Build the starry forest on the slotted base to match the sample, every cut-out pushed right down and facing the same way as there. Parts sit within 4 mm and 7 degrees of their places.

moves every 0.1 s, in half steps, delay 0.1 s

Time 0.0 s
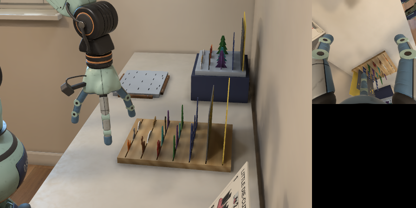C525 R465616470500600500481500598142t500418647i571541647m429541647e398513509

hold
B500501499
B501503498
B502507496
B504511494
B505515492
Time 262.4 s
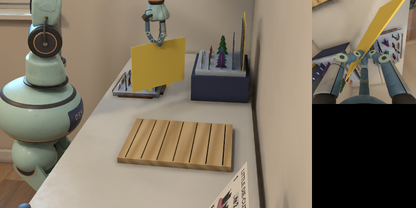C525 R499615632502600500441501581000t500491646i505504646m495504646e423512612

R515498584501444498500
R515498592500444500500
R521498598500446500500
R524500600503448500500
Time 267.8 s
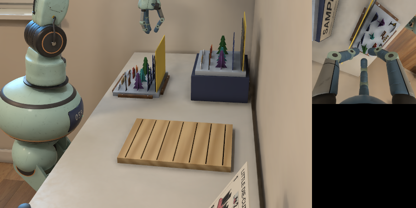C525 R489613678503600502402502517024t500480646i517510647m483510647e428514624

R452480509
R469486505
R485494503
hold
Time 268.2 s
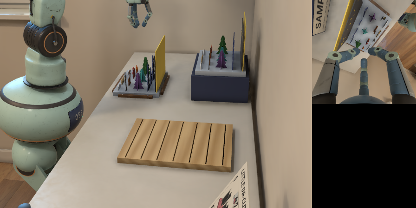C525 R478608679503600502402502517024t500480647i517510647m483510647e421512620

hold
R500500500
hold
hold
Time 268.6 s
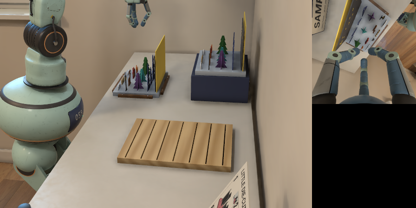C525 R477608680502600502402502517024t500480647i517510647m483510647e421512620

hold
hold
hold
hold
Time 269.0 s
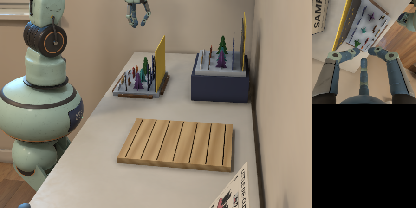C525 R477608680502600502402502517024t500480647i517510647m483510647e420512620

hold
hold
hold
hold
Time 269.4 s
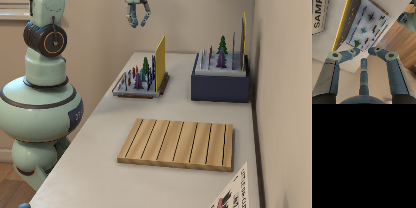C525 R477608680502600502402502517024t500480647i517510647m483510647e421512620

done
